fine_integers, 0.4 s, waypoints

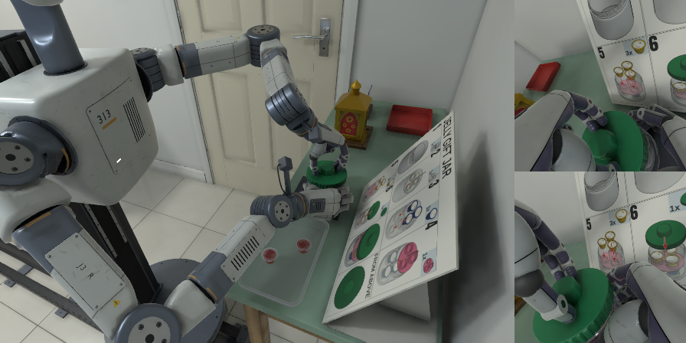R 570 125 47, 3 89 -46, 100 -4 0, 88, tips 15 -8 124, 21 96 125, 4 95 125, -13 90 122, -27 90 109. L 568 142 104, 0 0 -100, -85 -52 0, 48, tips 15 -15 124, 24 -79 126, 6 -78 125, -10 -40 66, -21 -39 60. Base. Camera 567 -510 602, -22 76 -61, 97 22 -8
56958,12485,4747,-15855,-15268,-9647,8839,1513,-773,12437,2129,9607,12506,416,9525,12508,-1291,9006,12158,-2742,9044,10879,56821,14161,10370,27400,-15360,-34,4807,1530,-1526,12449,2385,-7891,12559,637,-7773,12523,-987,-4020,6599,-2097,-3869,5998,0,0,0

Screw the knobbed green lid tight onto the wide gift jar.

56992,12531,4845,-15894,-15220,-9720,7392,1662,2945,12738,2071,7357,12576,405,8293,12432,-1279,8705,12143,-2737,9113,10795,56691,14328,10372,27375,-15358,-68,3367,1537,-2201,12449,2386,-7005,12562,635,-6962,12520,-990,-4011,6588,-2076,-3865,6004,1,4,2
